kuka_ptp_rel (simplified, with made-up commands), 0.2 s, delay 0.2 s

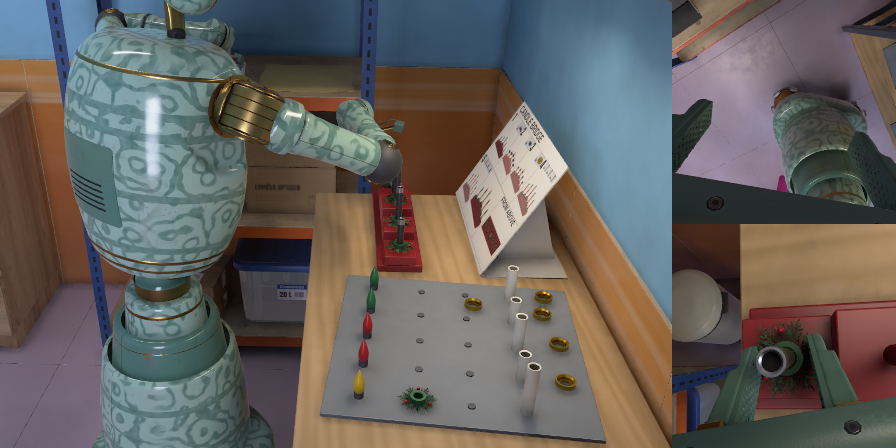R joints 70 24 -72 87 71 -118 -47, 601 -174 64, 39 -31 -87, -61 -79 0, 38. L joints 105 64 -94 129 126 -108 99, 399 262 183, 0 0 -100, 0 -100 0, 110. Torso joints 269. Base. Camera -768 -1257 849, 65 60 -47, 69 -72 1

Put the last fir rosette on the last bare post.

R: PTP_REL {A1 0.86, A2 0.16, A3 0.57, A4 0.90, A5 1.89, A6 -2.05, A7 0.88}
R: GRIP(37.7)
